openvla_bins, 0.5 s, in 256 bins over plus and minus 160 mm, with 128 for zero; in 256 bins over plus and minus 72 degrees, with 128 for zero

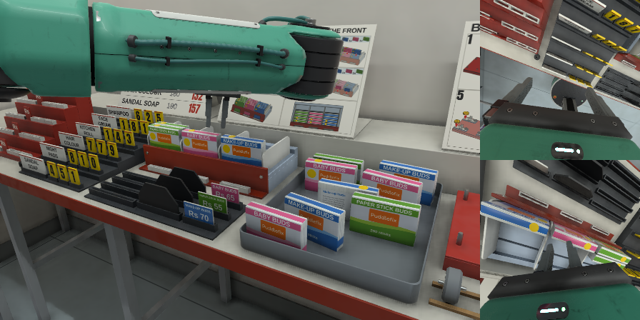R -62 -96 922, -9 92 38, -100 -7 -7, 27. L -577 -232 980, 5 93 37, 94 8 -32, 110. Base. Camera 1226, -5 -93 -38

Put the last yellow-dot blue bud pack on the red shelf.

201 149 67 130 196 152 62 128 128 128 128 128 128 255 128 128 128
